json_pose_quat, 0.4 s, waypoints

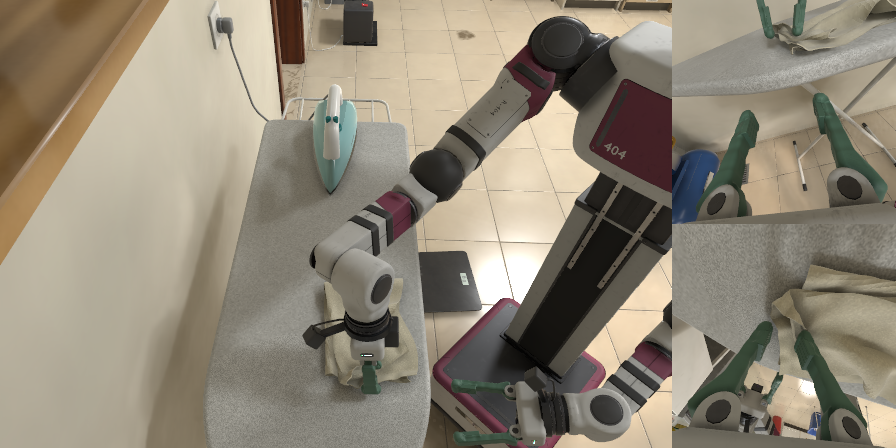R 593 -116 908, 7 20 -98, -73 -66 -19, 30. L 510 15 853, 63 -73 -26, -76 -65 1, 70. Camera 858 88 1642, -45 -49 -75, -74 68 0
{"right": {"position": [0.593, -0.116, 0.908], "rotation": [0.107, -0.910, 0.400, 0.011], "gripper": 0.030}, "left": {"position": [0.510, 0.015, 0.853], "rotation": [0.256, 0.723, -0.330, 0.551], "gripper": 0.070}}

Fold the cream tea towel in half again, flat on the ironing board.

{"right": {"position": [0.608, -0.106, 0.938], "rotation": [0.130, -0.933, 0.334, -0.029], "gripper": 0.050}, "left": {"rotation": [0.256, 0.722, -0.331, 0.551]}}
